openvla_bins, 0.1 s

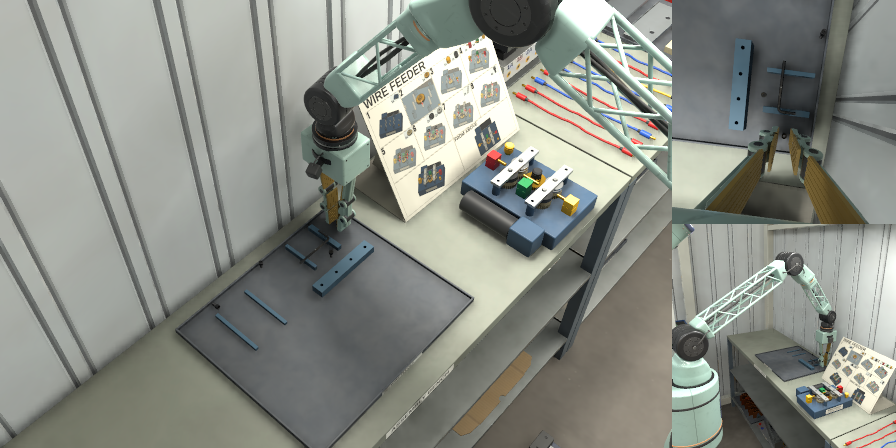R 4 -17 1702, 3 65 76, -73 -51 46, 22. Base. Camera 2099, -3 -65 -76

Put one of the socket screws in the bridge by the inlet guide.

128 128 128 128 128 128 0 128 128 128
